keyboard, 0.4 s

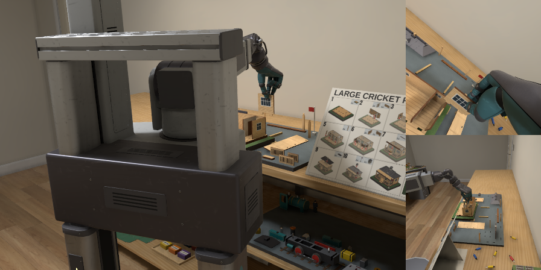R 231 340 1715, 1 100 1, 75 -1 66, 0, tips 15 39 122, 23 55 121, 7 54 123, -8 29 65, -17 31 58. Base. Camera 550, -1 27 96, 100 5 0

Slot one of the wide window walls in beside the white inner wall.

> a75 f16 s3 x1
